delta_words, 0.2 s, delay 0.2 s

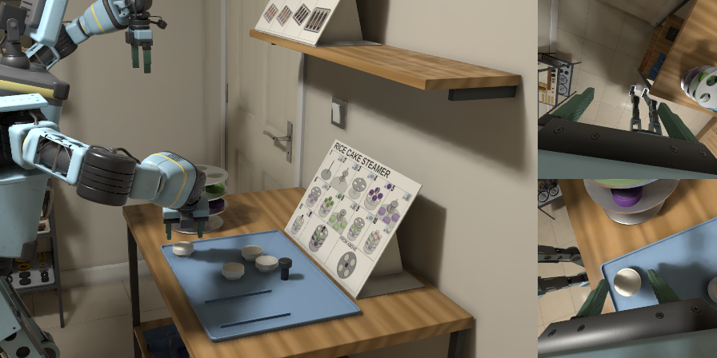R -202 660 1514, -10 87 49, 98 0 21, 69. L -409 321 2088, 0 100 0, 48 0 -88, 110. Base. Camera 725, 1 32 95, 100 -2 0

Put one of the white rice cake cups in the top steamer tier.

R left 4 down 22 near 1 L right 0 B500500500
